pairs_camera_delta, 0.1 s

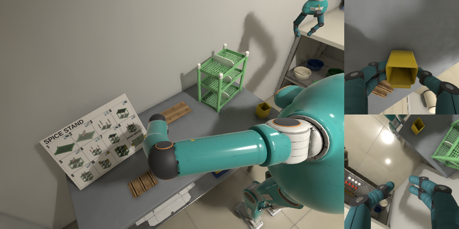R 619 -385 894, 12 64 76, -96 -13 26, 28, tips 0 -23 145, 12 22 146, -12 22 147. L -46 215 909, 5 78 62, 92 21 -33, 49, tips 0 33 145, 12 -33 146, -12 -33 147. Base. Camera 883, -12 -64 -76

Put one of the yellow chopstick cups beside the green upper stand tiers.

R: position x=+0 y=+0 z=+0 grip=-1 thumb thumb_x=+0 thumb_y=+0 thumb_z=+0 index index_x=+0 index_y=-1 index_z=+0 middle middle_x=+0 middle_y=+0 middle_z=+0 | L: position x=+0 y=-3 z=-3 grip=-15 thumb thumb_x=+0 thumb_y=-33 thumb_z=-12 index index_x=+0 index_y=+26 index_z=-7 middle middle_x=+0 middle_y=+27 middle_z=-8 | base forward=+0 left=+0 turn_left=+0.0
